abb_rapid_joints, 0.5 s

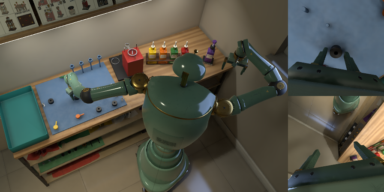R joints 126 57 -95 114 -112 127 -166, 397 -260 1186, 0 0 -100, 0 100 0, 110. L joints 115 125 -128 71 108 -78 39, 62 729 834, 0 0 -100, -92 40 0, 54. Torso joints 351. Base. Camera -797 -26 2451, 53 15 -83, 33 -94 4
T_ROB_R: MoveAbsJ [125.9,56.8,-94.6,114.4,-112.0,127.1,-165.9], vmax, fine, tool0;
T_ROB_R: g_MoveTo 110.0;
T_ROB_L: MoveAbsJ [114.9,124.9,-127.7,71.4,108.2,-77.5,39.2], vmax, fine, tool0;
T_ROB_L: g_MoveTo 53.9;
Set_torso [351.1];
Set_base [0.0,0.0,0.0];

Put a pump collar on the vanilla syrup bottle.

T_ROB_L: MoveAbsJ [116.5,124.6,-130.2,70.1,107.7,-75.9,38.2], vmax, fine, tool0;
T_ROB_L: g_MoveTo 43.9;
Set_base [0.1,-0.1,0.0];
